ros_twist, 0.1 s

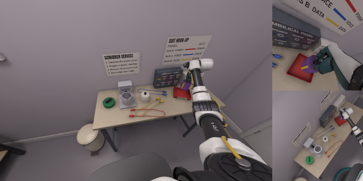R 558 -622 183, -1 1 -100, 84 -54 -1, 14, tips 15 32 125, 21 60 126, 4 61 125, -12 55 122, -28 57 109. Base. Camera 77 -29 658, 69 -19 -70, -27 -96 0

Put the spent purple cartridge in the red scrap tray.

twist: {linear: {x: -0.001, y: -0.003, z: -0.082}, angular: {x: 0.00, y: 0.00, z: 0.00}}
gripper: {position: 0.000}
thumb: {thumb_x: 0.000, thumb_y: 0.000, thumb_z: 0.000}
index: {index_x: 0.000, index_y: 0.000, index_z: 0.000}
middle: {middle_x: 0.000, middle_y: 0.000, middle_z: 0.000}
ring: {ring_x: 0.000, ring_y: 0.000, ring_z: 0.000}
little: {little_x: 0.000, little_y: 0.000, little_z: 0.000}
cmd_vel: {linear: {x: 0.000, y: 0.000}, angular: {z: 0.00}}
